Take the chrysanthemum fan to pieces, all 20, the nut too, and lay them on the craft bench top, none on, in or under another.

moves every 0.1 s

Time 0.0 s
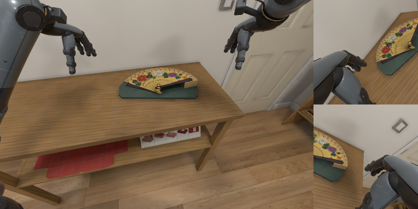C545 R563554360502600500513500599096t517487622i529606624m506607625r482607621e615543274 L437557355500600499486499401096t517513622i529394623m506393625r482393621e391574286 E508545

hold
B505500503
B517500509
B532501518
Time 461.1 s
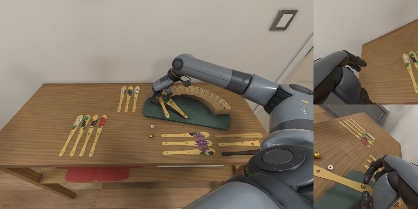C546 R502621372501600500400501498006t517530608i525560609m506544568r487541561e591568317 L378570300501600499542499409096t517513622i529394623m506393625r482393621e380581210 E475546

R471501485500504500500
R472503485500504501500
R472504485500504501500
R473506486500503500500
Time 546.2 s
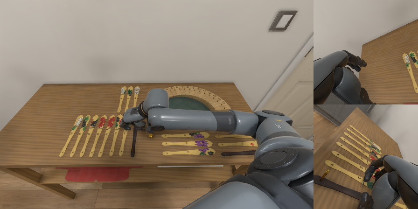C546 R474629335501600509403499522011t517527607i526565609m506544575r487540566e586588311 L378571300501600499542499409096t517513622i529394623m506393625r482393621e380581210 E475546

Re498507496
Re494521488
Re490532481
Re486535478
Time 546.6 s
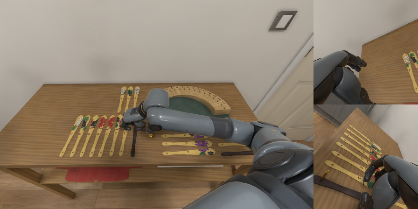C546 R474630335501600509403499522011t517527607i526565609m506544575r487540566e584596307 L378571300501600500542499409096t517513622i529394623m506393625r482393621e380581210 E475546

Re483534476
Re480533475
Re478530475
Re475528474
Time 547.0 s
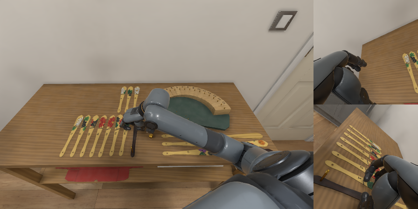C546 R474630335500600509403498522011t517527607i526565609m506544575r487540566e576610296 L378571300501600499542499409096t517513622i529394623m506393625r482393621e380581210 E475546

Re473526473
Re470523473
Re468520473
Re466517473
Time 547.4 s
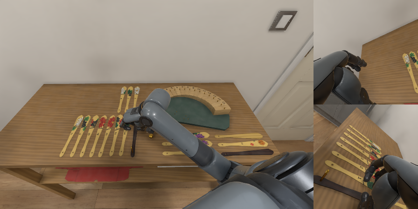C546 R474630335500600509403498522011t517527607i526565609m506544575r487540566e563621284 L378571300501600499542499409096t517513622i529394623m506393625r482393621e380581210 E475546

Re465514473
R500498500t500497501i500503500e468509478
R503487498500501499500t500492501i501509500e488502496
R508475496500502500500t500488502i501513501e504497510
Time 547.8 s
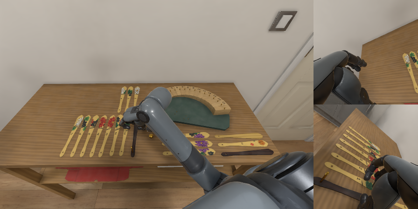C546 R475626335501600509403499523020t517522608i526571610m506544575r487540566e552624276 L378571300501600500542499409096t517513622i529394623m506393625r482393621e381581210 E475546

R515471495500504500500t500484509i501516509
R520472493500506500500t500485514i501514515
R525473490499508500500t500482512i501517512
R528475488499509500500t500483506i501516505 L500500500
